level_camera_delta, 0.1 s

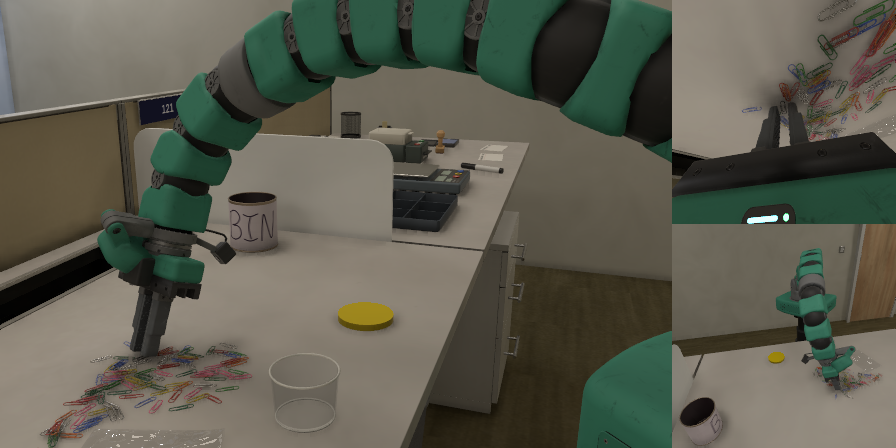R -246 383 766, -22 94 -27, 77 -1 -64, 13. Camera 401, 0 28 96, 100 0 0

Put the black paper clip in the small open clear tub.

R500503499500500500500
